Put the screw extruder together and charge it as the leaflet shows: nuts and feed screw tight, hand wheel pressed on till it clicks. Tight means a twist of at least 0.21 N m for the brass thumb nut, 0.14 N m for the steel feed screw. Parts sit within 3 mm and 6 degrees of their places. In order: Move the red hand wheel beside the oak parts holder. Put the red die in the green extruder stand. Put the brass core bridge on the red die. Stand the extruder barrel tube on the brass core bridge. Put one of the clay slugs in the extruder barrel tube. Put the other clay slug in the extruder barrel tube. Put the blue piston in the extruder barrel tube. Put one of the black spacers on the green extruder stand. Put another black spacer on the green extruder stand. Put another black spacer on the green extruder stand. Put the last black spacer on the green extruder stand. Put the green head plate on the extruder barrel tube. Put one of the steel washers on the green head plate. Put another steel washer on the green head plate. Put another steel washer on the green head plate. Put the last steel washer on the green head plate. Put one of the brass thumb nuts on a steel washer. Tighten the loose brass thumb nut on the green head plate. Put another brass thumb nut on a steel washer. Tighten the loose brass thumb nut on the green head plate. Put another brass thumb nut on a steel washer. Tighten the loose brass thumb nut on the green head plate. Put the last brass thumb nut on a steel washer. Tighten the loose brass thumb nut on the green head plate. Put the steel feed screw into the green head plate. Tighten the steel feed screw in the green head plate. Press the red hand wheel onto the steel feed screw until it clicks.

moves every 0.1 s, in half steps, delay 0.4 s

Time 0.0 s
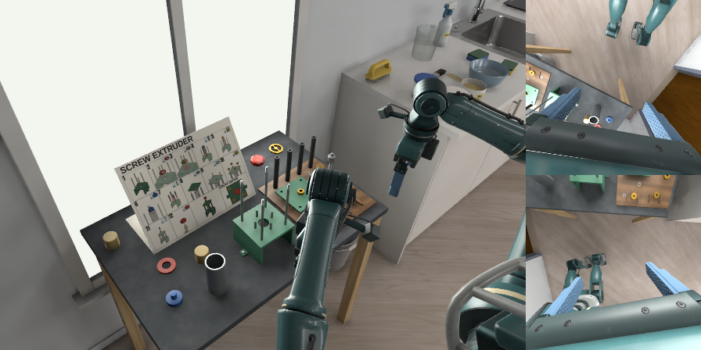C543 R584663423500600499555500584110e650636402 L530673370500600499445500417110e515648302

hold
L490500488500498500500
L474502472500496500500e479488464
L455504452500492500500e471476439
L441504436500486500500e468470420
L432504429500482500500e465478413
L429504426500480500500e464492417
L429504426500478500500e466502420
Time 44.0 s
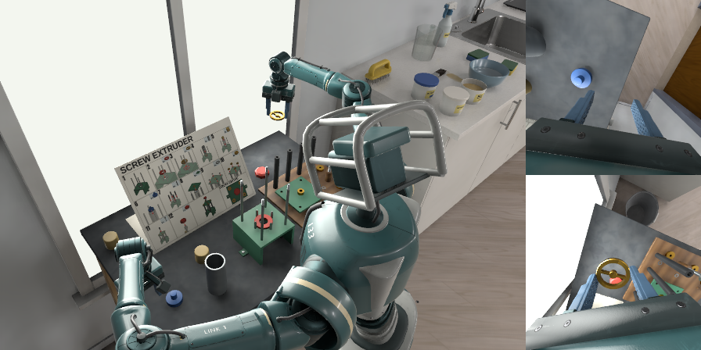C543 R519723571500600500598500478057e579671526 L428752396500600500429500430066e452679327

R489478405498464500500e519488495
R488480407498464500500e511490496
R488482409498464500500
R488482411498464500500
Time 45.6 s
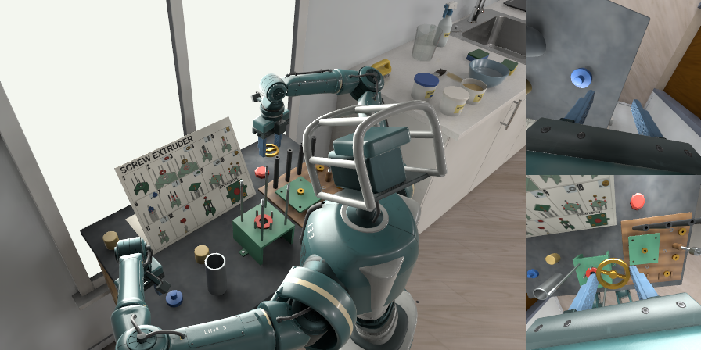C543 R510702491500600499564500577057e578657521 L428752396500600500429500430066e452679327

R493560432498476500500
R494578461498484500500
R496582485498492500500
R500570498500496502500
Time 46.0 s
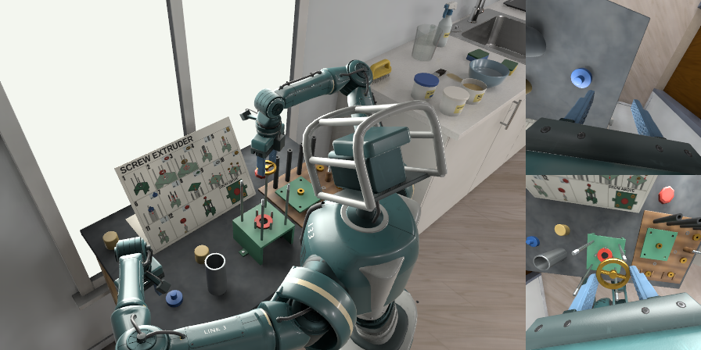C543 R508702472501600500546500589057e569652517 L428752396500600500429500430066e452679327

R500550500
R500526500500500500500
hold
hold
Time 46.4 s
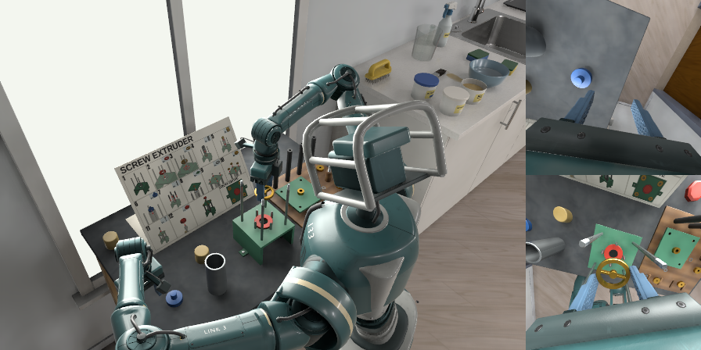C543 R507720465501600499536500593057e560656517 L428752397500600500429500430066e452679327

hold
R500520502
R500542502e491510503
R500558500e486516502
R500562500e483522503
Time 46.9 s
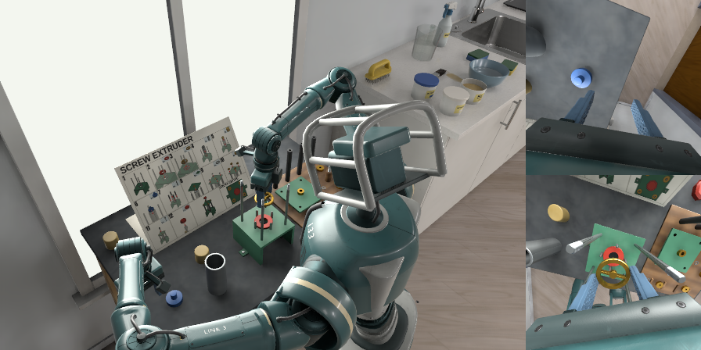C543 R507724465501600499536500593057e559658517 L428752396500600500429500430066e452679327

R500558500500500502500
R500546500
R500530500
R500520500
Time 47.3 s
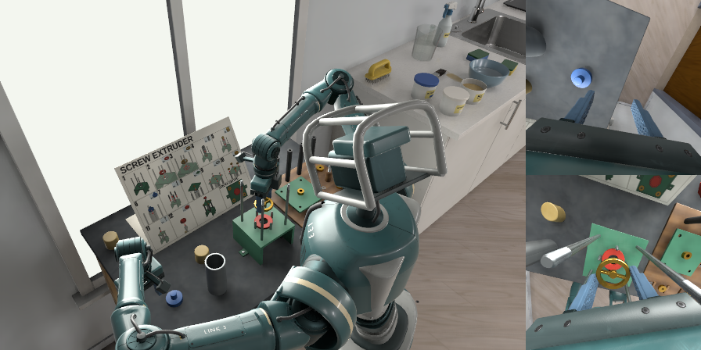C543 R507733465501600499536500593057e556661518 L428752396500600500429500430066e452679327

R500516500
R500514500
R500514500
R500516500
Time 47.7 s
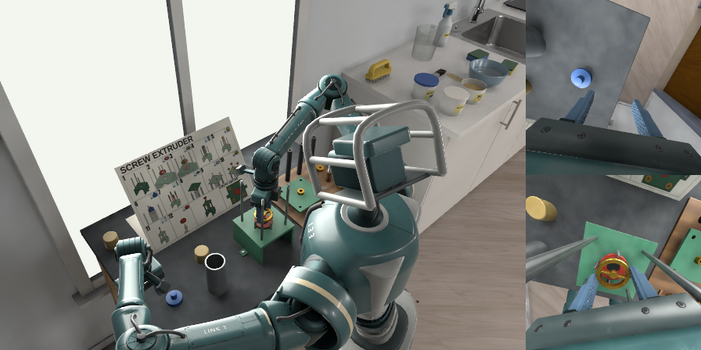C543 R507742465500600499536501593057e554665519 L428752396500600500429500430066e452679327

R500516500
R500520502
R500514502
hold
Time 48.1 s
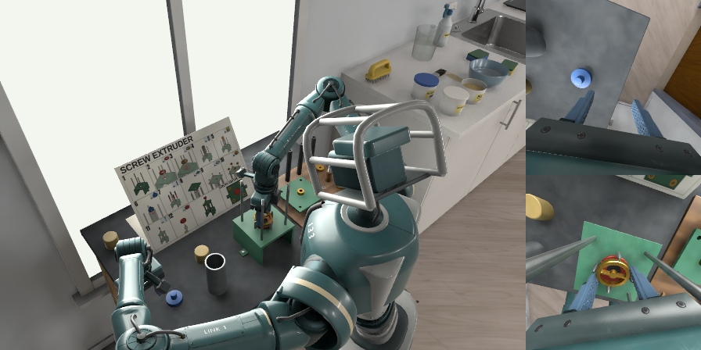C543 R507745465500600499536501593057e553666519 L428752396500600500429500430066e452679327

hold
R500504500500500500514
R500504500500500500509
hold
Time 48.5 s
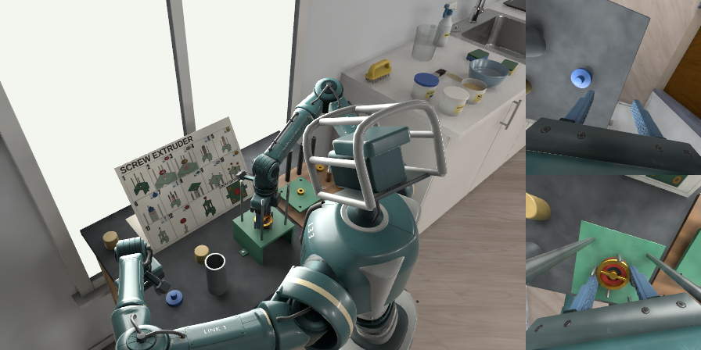C543 R507748465500600499536501593057e553667519 L429752396500600500429500430066e452679327

hold
R500494500
R500472500
R500446500e515470494
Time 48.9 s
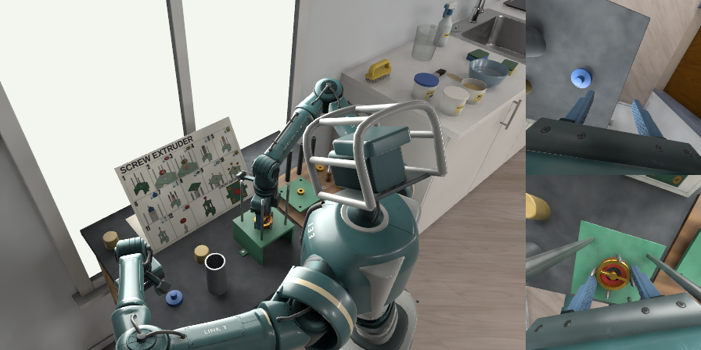C543 R507748465500600499536501593065e553668519 L428752396500600500429500430066e452679327

R500422500
R500402500
R502394500
R500392500e524456488
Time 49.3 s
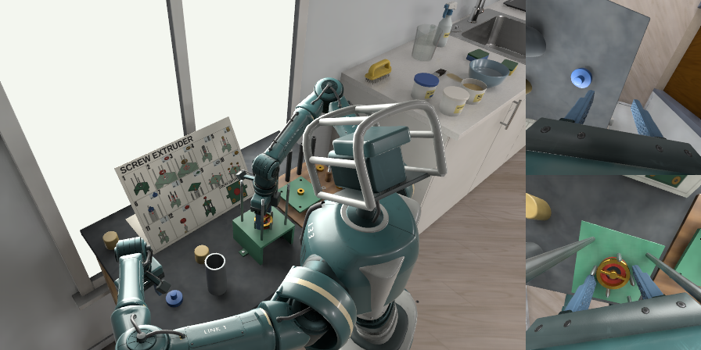C543 R507744465500600499536501593066e554665519 L428752396500600500429500430066e452679327

R498394498e519456483
R496396489e509458479
R487412468e485458467
R475432441500500498512
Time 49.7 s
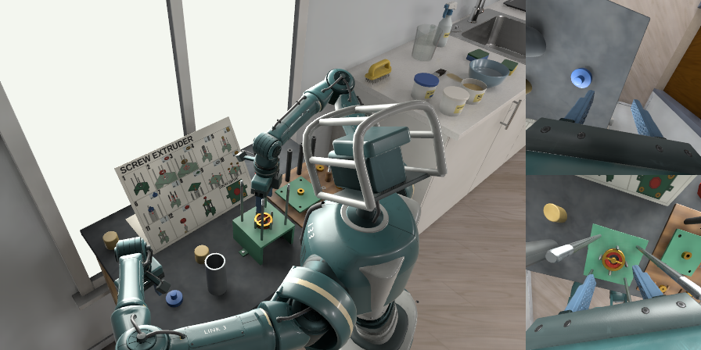C543 R507723465500600499536501593066e561656517 L428752396500600500429500430066e452679327

R464466419
R460498407500500500500
R459514400e424478431
R457516400e429482426
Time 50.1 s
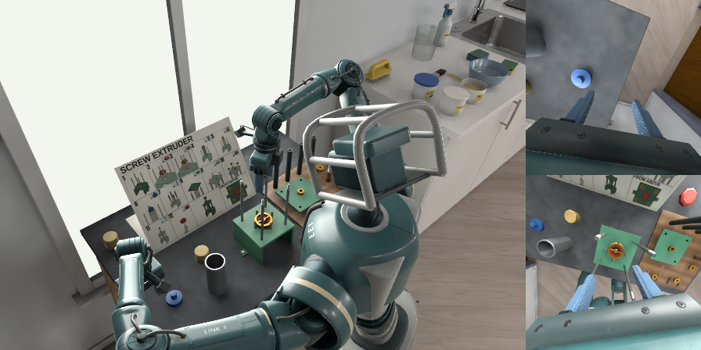C543 R505702460500600499536501593066e558646510 L429752396500600500429500430066e452679327

R459522402e431492424
R460534409e434502429
R469560430e442514446
R481586456e452528468
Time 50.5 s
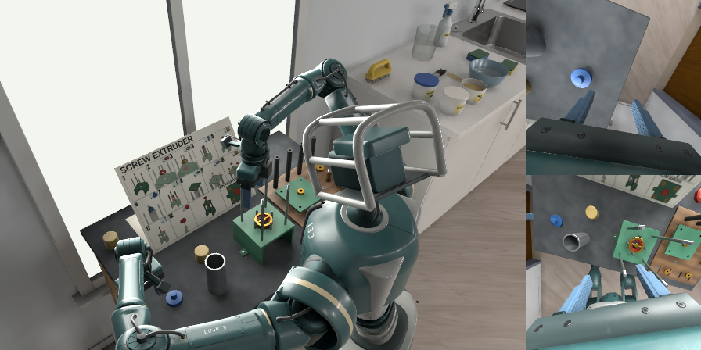C543 R496701440501600500536500593078e542641495 L428752396500600500429500430066e452679327

R491596480e464534484
R495592493e471532493
R498574500
R500552500
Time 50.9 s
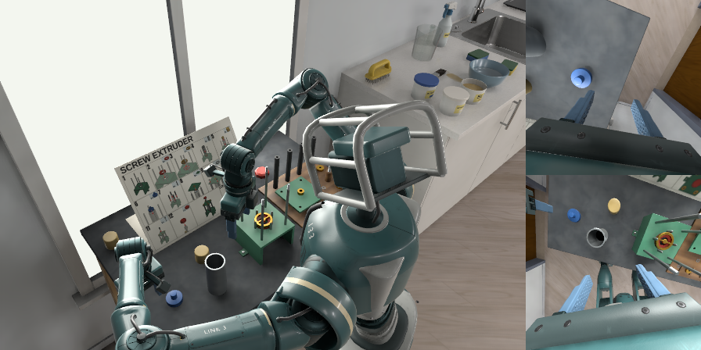C543 R489711422501600500536500593078e529644483 L428752396500600500429500430066e452679327

R502528500
hold
hold
hold
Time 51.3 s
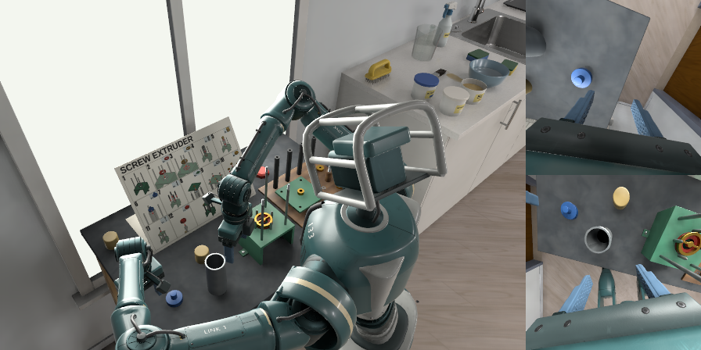C543 R488729421501600499536500593078e524650482 L428752396500600500429500430066e452679327

B500502496
B502508484
B506516468
B509522452
